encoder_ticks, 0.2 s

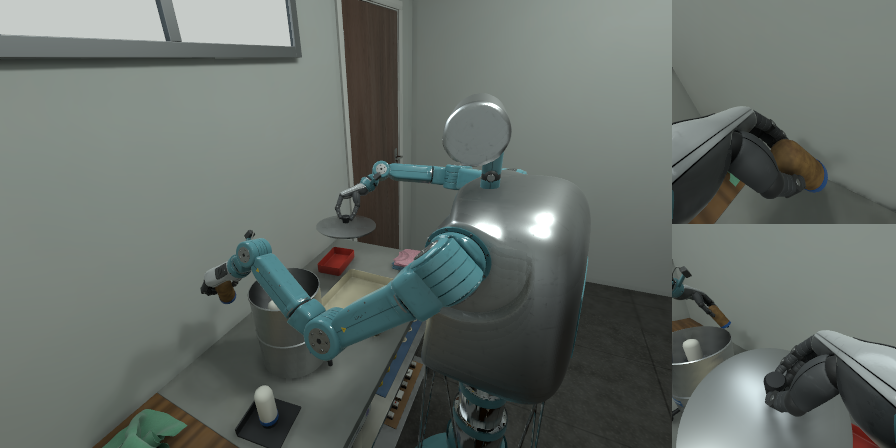R joints 78 50 -69 82 108 -50 9, 570 -176 371, -16 58 -80, 92 37 9, 22, tips 15 27 125, 21 67 125, 4 60 125. L joints 47 14 -8 81 -2 -77 72, 677 311 315, 49 -32 -81, -54 -84 0, 42, tips 14 -17 124, 21 -74 126, 4 -74 126. Torso joints 398. Base. Camera -120 723 851, 58 -70 -41, -79 -60 -9
2935,2611,1262,2978,3281,1474,2156,22,15,27,125,21,67,125,4,60,125,2587,2203,1961,2971,2029,1171,2865,42,14,-17,124,21,-74,126,4,-74,126,398,0,0,2048

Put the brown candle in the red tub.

2931,2612,1267,2969,3290,1470,2143,7,17,37,122,21,61,124,4,58,124,2590,2199,1957,2969,2024,1169,2867,27,16,-33,121,21,-63,124,5,-68,124,399,8,-15,2024
